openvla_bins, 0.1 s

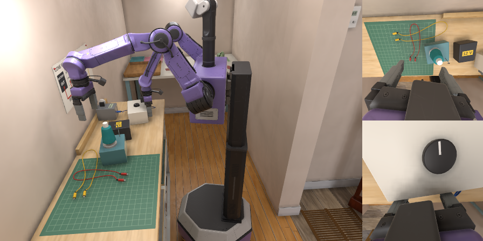R -206 -57 1572, 5 87 50, -20 -48 85, 76. L -393 -37 1030, 5 87 50, 18 -50 85, 94. Base. Camera 770, -5 -87 -50

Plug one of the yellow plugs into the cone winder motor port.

126 128 128 128 130 129 207 128 128 128 128 128 128 255 128 128 128
